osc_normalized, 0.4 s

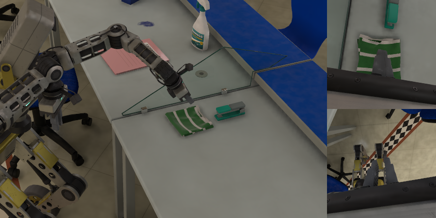R 330 -160 322, 0 1 -100, 16 -99 -1, 15. L 595 391 109, 44 37 -82, 64 -77 0, 0. Camera 1048 -1122 1346, -27 72 -63, 92 38 4

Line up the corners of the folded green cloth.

[0.000, 0.000, 0.000, 0.000, 0.000, 0.000, 0.73, 0.112, 0.132, -0.198, 0.006, 0.018, 0.151, 0.10]
